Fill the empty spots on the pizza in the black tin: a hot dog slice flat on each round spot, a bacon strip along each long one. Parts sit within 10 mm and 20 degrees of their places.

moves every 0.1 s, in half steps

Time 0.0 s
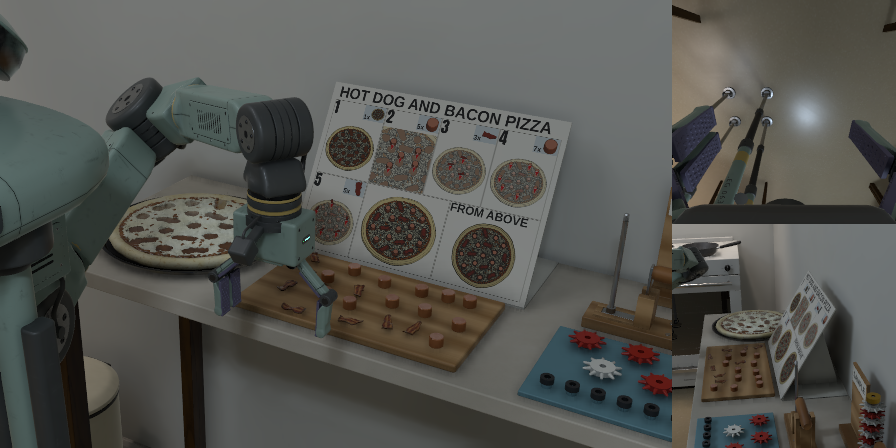C524 R482647499500600500590500456120e433607571

R500500500500500500460
R503500514500500500460
R507500535500500500460
R513504559500500500460
R516508577500500500460
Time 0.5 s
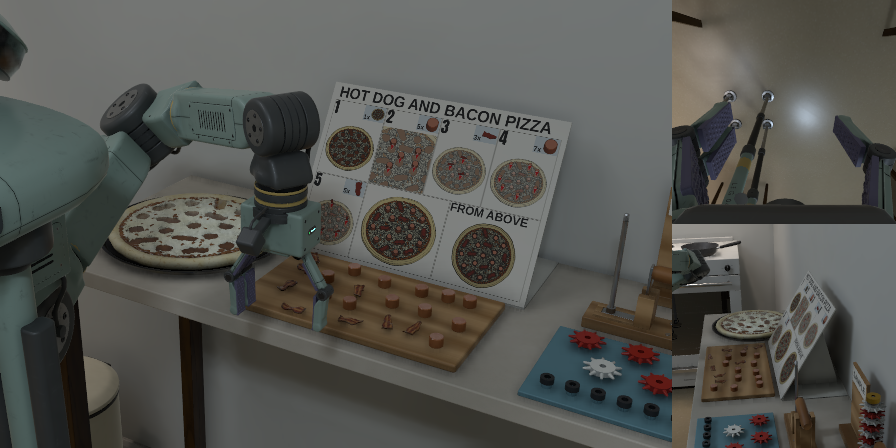C524 R484647507500600500590500456092e430610574

R517514591500500500460
R519520599500500500460e455534526
R521522602502500499460e443510517
R522520600502500499463e449504511
R523522599
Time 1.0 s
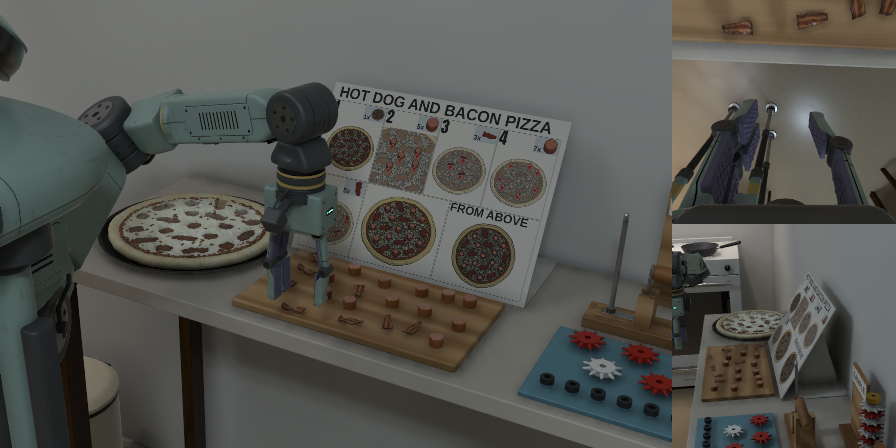C524 R489652533500600499590500456046e418617580

R525526598e468508508
R525530598e468498504
R521528598e475506504
R521532595e486520508
R523534590
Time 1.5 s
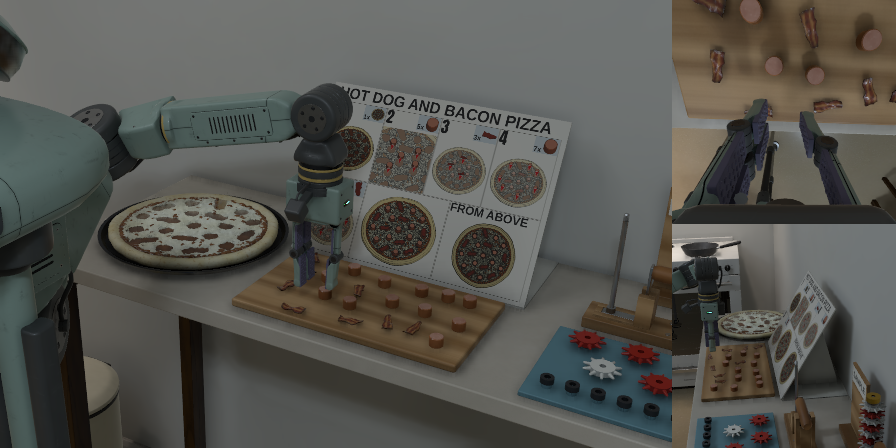C524 R495660558500600499590500456032e411621582

R521530577
R517524557
R510514531
R507506512
hold
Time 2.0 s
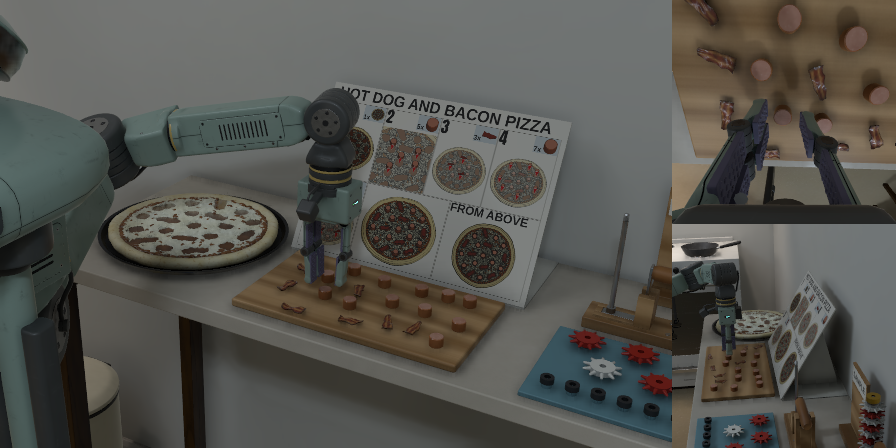C524 R498665569500600500590500456032e412625583

hold
R499500498
R495502496
R494506494
R495516496
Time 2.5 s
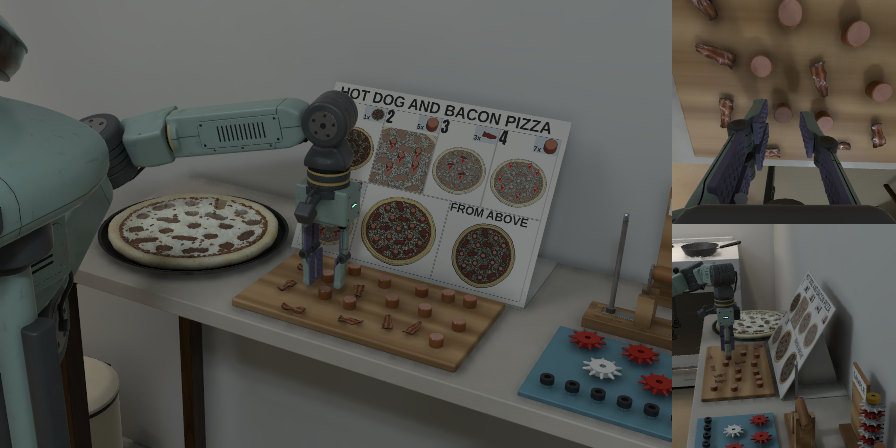C524 R498666568500600500590500456032e411625583

R497526499
R497524499
R499514498500500500482
R500508500
hold
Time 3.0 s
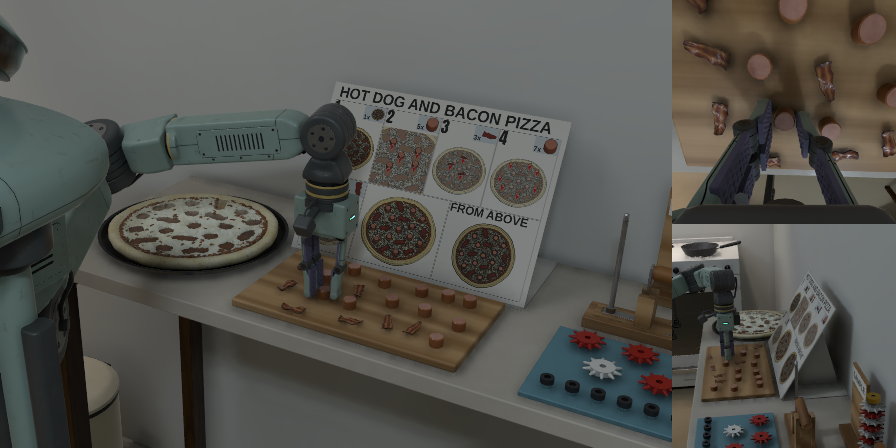C524 R497670568500600500590500456021e410627584

R500504500
hold
hold
hold
R499478503
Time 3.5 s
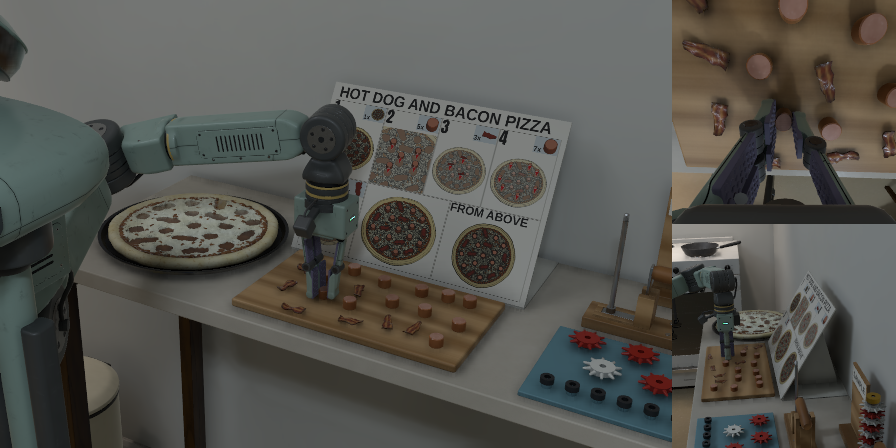C524 R497670568500600500590500456016e410627584

R491454509
R471446531e470462491
R450458554e444456489
R435476569e430476492
R427490575
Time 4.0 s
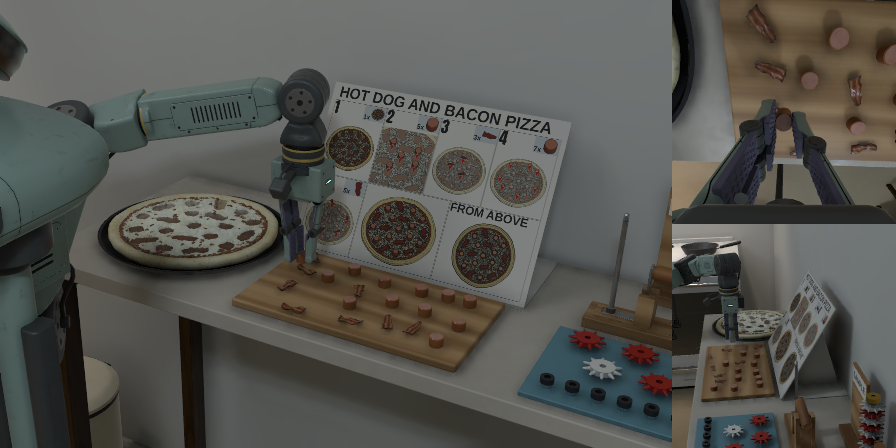C524 R486660580500600500590500456016e400620582

R422498575
R421498574
R422500571e433492486
R423502573e435482480
R428508573e443494483
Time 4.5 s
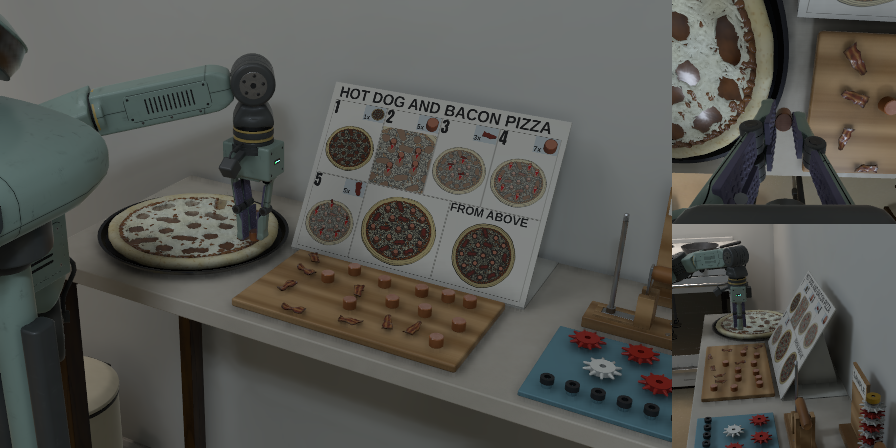C524 R466660599500600500590500456016e382620580

R431518571
R443522558
R455518540
R476510519
hold
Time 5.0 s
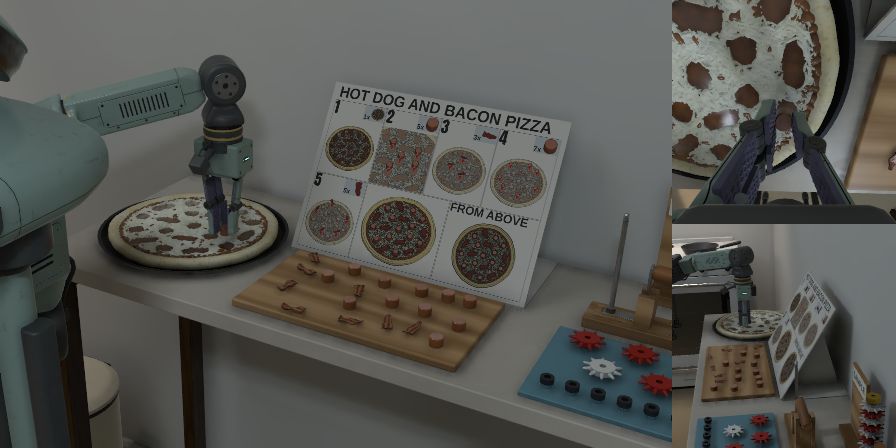C524 R455664610500600500590500456016e373624578

hold
hold
hold
R501514497
R502528495
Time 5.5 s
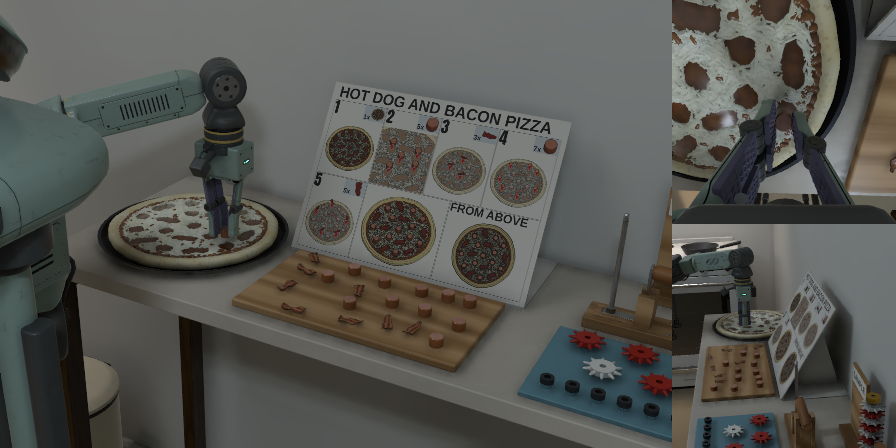C524 R455666610500600500590500456016e373624578

R502528495
R501518497
hold
R500502500
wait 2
R499500498500500500511
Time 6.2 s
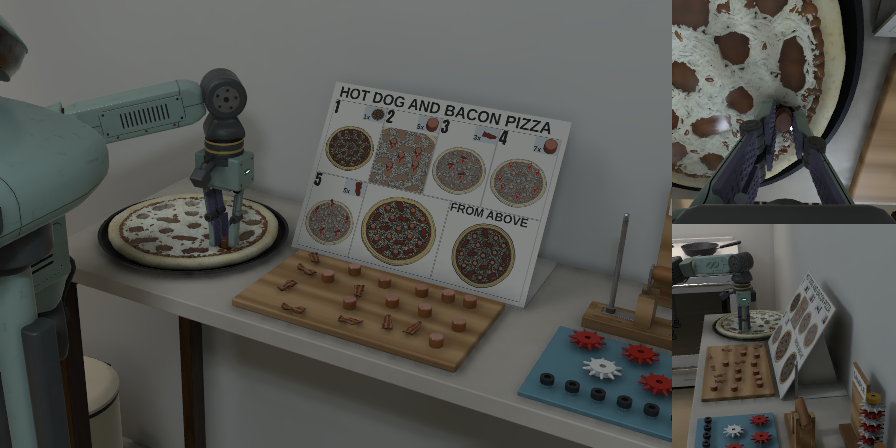C524 R455669609500600500590500456016e372626578

R497500499
R497500499
hold
hold
hold
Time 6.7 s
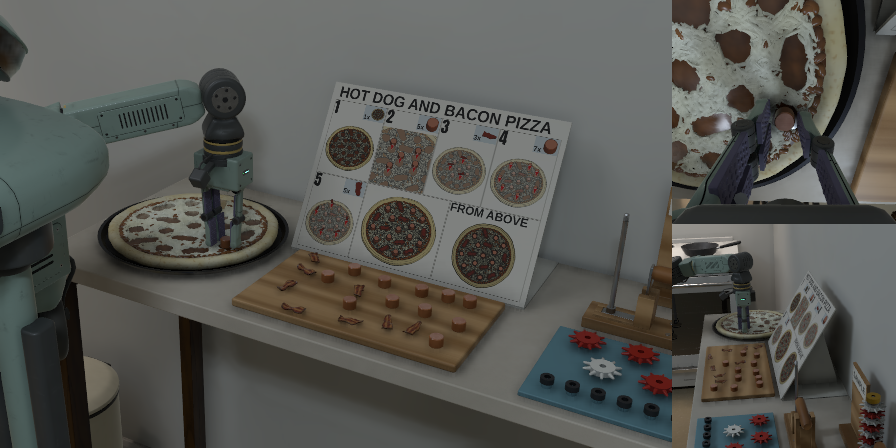C524 R455669609500600500590500456027e371626578

R502488499
R506464499
R527454490500500500505
R558462478
R584478466
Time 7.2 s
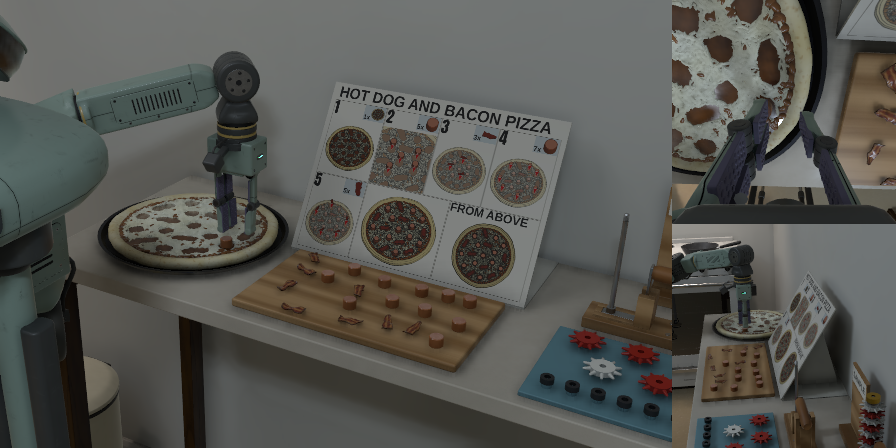C524 R463661606500600500590500456032e377622579

R591490463
R594498459
R595500461
R600502462
R597504466
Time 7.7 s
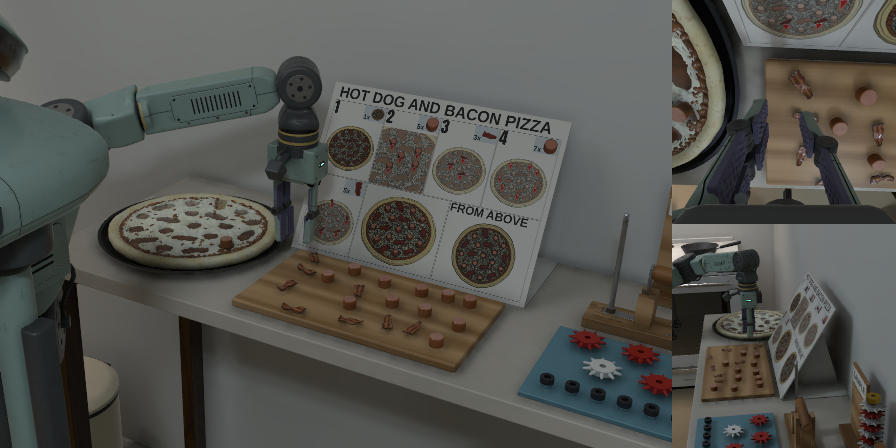C524 R488660596499600500590500456032e399619582

R597512466
R593520471
R578524476
R558522481
R532516487
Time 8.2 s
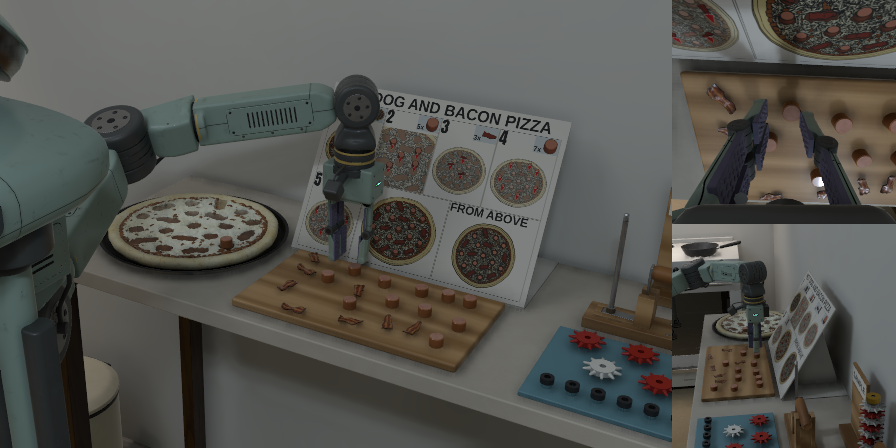C524 R508665589499600500590501456032e419621581

R515506494
hold
R500500500
hold
R500508500
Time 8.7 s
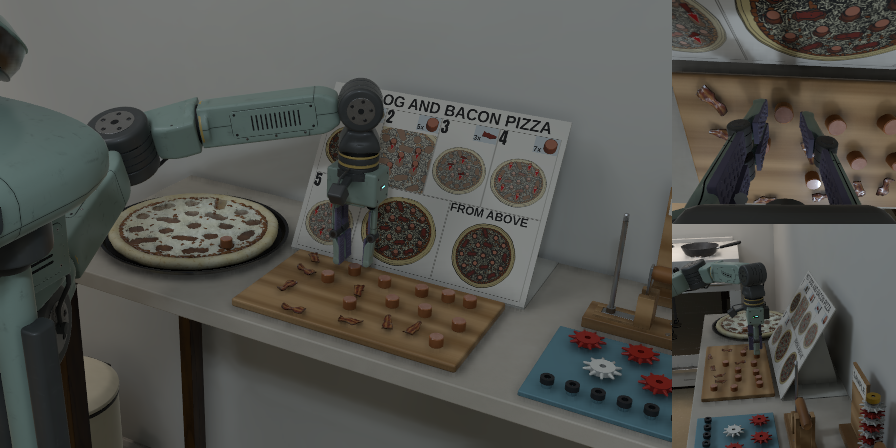C524 R509666588500600500590500456032e420621581

R501522502
R499528503500500500482
R500518500
R500508500
hold
